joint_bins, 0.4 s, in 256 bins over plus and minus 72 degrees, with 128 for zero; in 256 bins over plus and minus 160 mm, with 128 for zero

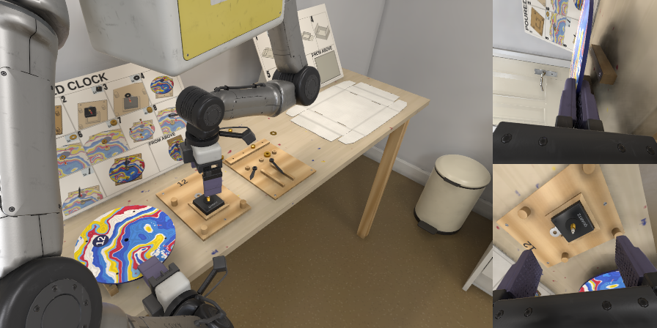R joints -15 17 -83 125 -13 -106 23, 5 3 110, 0 0 -100, -83 55 0, 94. L joints -41 36 -62 79 -132 -87 54, -37 226 53, 97 -23 0, 0 0 -100, 4. Torso joints 541. Base. Camera -399 448 624, 43 -65 -63, -83 -56 1

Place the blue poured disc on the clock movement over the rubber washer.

128 128 128 128 128 128 128 255 127 115 123 127 123 130 116 1 128 128 128 128
